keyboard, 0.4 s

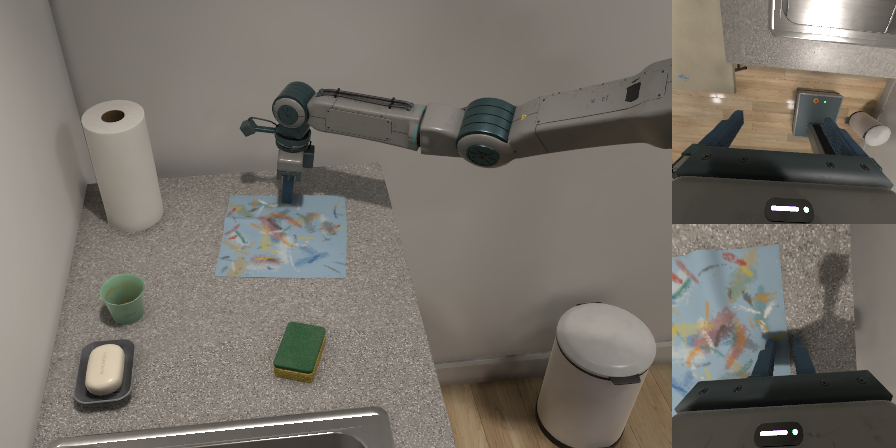R -104 973 1216, -12 99 0, 2 0 100, 24. L 265 689 251, 0 100 0, -12 0 99, 110. Camera 987, 0 66 75, 100 1 0

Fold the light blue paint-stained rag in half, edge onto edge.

R> a1 w1 L> a1
